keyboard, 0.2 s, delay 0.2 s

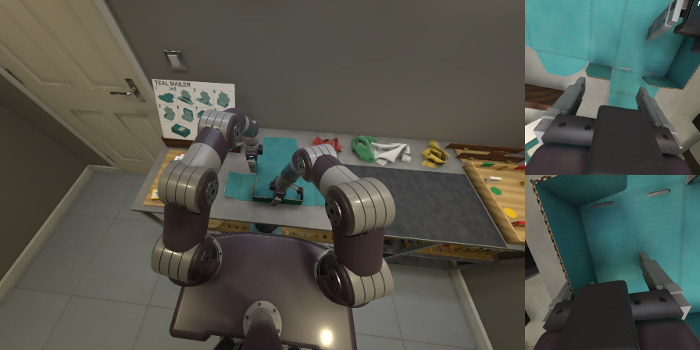R 56 842 408, -26 97 5, 8 -3 100, 94. L -39 728 537, 6 100 3, -9 3 -100, 94. Base. Head 6 58. Camera 858, 0 85 53, 100 0 0

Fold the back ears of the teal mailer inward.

L> f24 w5 i1
